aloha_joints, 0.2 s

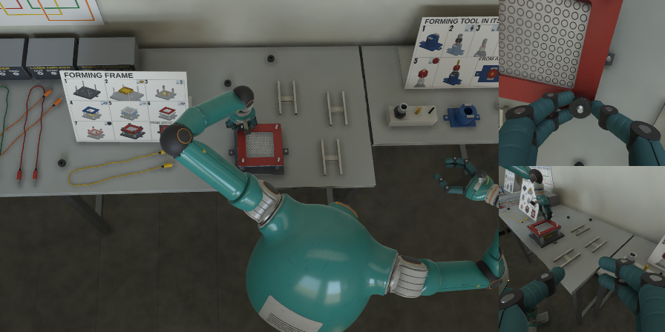R joints 48 60 25 118 -63 91 -109, 399 -216 321, 23 86 -45, 97 -24 4, 40, tips 0 -29 146, 12 28 146, -12 28 146. L joints 50 127 -47 126 -67 64 151, 315 442 102, 0 -1 -100, -64 77 -1, 17, tips 0 17 145, 12 -17 146, -12 -17 147. Torso joints 442. Base. Camera -351 137 1784, 31 12 -94, 47 -88 4
[0.873, 2.216, -0.814, 2.202, -1.164, 1.109, 2.635, 0.14, 0.000, 0.017, 0.145, 0.012, -0.017, 0.146, -0.012, -0.017, 0.147, 0.840, 1.040, 0.435, 2.060, -1.108, 1.588, -1.896, 0.32, 0.000, -0.029, 0.146, 0.012, 0.028, 0.146, -0.012, 0.028, 0.146, 0.442, 0.000, 0.000, 0.000]

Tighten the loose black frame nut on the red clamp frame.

[0.882, 2.212, -0.817, 2.200, -1.165, 1.118, 2.527, 0.01, 0.000, -0.008, 0.132, 0.012, 0.002, 0.138, -0.012, 0.004, 0.138, 0.840, 1.039, 0.435, 2.060, -1.108, 1.588, -1.897, 0.32, 0.000, -0.029, 0.146, 0.012, 0.028, 0.146, -0.012, 0.028, 0.146, 0.442, 0.000, 0.000, 0.000]
